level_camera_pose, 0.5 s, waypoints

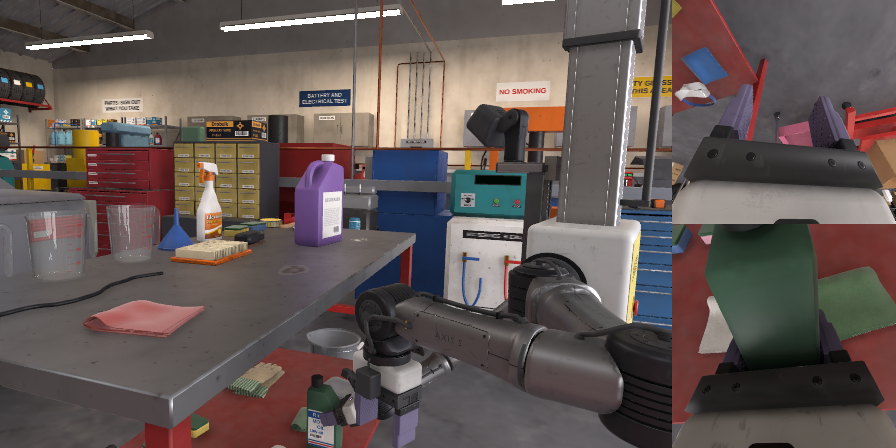R -5 722 1303, -85 41 33, 36 0 93, 58. L 80 375 650, 0 100 0, 64 -1 -76, 65. Base. Camera 1135, 0 12 99, 100 -2 0
R499681576415541533536500593058 L520594413500600500564499424065 B500500500

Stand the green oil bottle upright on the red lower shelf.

R499681576415542533536500593094 L520594412
